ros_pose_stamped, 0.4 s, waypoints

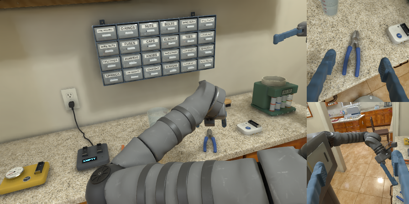R 344 -228 433, -12 98 -14, 99 12 -3, 124. L 489 12 143, 46 -55 -70, -72 -69 8, 84. Camera 12 525 533, 80 -45 -39, -52 -85 -8
right_pose: {position: {x: 0.3437, y: -0.2277, z: 0.4330}, orientation: {x: -0.508, y: -0.557, z: -0.427, w: 0.500}}
right_gripper: {position: 0.1240}
left_pose: {position: {x: 0.4890, y: 0.0124, z: 0.1434}, orientation: {x: 0.854, y: -0.345, z: 0.344, w: 0.183}}
left_gripper: {position: 0.0840}

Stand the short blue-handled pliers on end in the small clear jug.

right_pose: {position: {x: 0.3436, y: -0.2277, z: 0.4331}, orientation: {x: -0.508, y: -0.557, z: -0.427, w: 0.500}}
left_pose: {position: {x: 0.5162, y: -0.0188, z: 0.0348}, orientation: {x: 0.853, y: -0.355, z: 0.354, w: 0.148}}
